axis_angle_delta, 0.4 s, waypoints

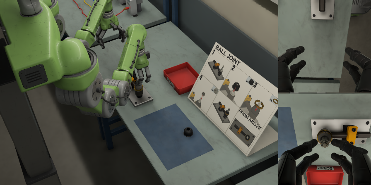R 442 205 116, 1 0 -100, -3 100 0, 29, tips 19 -22 147, 18 23 146, -18 22 147, -18 -22 147. L 413 471 180, 0 -1 -100, -100 0 0, 90, tips 18 53 146, 18 -53 146, -18 -53 146, -18 53 146. Base. Camera -70 -1061 1260, 27 69 -67, 90 -43 -8

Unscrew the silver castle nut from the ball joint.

right position: -0.4 -1.0 -0.1; rotation: 0.00 0.00 -1.00 38.8; index: 0.0 0.1 0.0; middle: 0.0 0.0 0.0; ring: 0.0 0.0 0.0
left position: 0.0 0.0 0.0; gripper: 9.0; index: 0.0 0.0 0.0; middle: 0.0 0.0 0.0; ring: 0.0 0.0 0.0
base: 0.0 0.0 0.0
